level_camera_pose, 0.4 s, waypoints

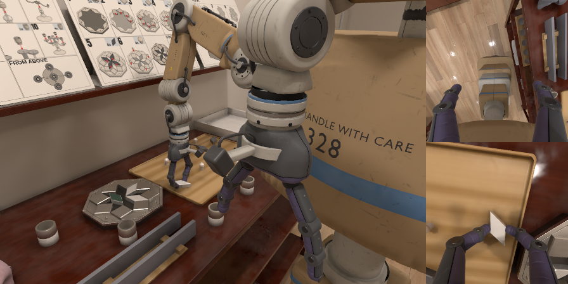R -101 494 802, 0 100 0, -53 0 -85, 25, tips 0 -19 146, 0 22 146. L 66 244 279, 0 100 0, -64 0 77, 126, tips 0 75 146, 0 -74 147. Base. Camera 1276, 0 40 92, 100 -1 0
R475623450500600500447500415025t500500500i500500500 L517561320500600500436500577126t500500500i500500500 B500500500

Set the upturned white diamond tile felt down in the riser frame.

R474618450500600500448500415011t500506498i500490497
